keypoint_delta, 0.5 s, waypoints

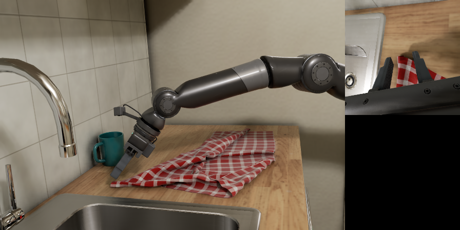R -171 327 876, -64 77 -8, 0 10 100, 40. Camera 369, -2 21 98, 100 7 0

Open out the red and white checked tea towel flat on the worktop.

R541425506519516490527519520
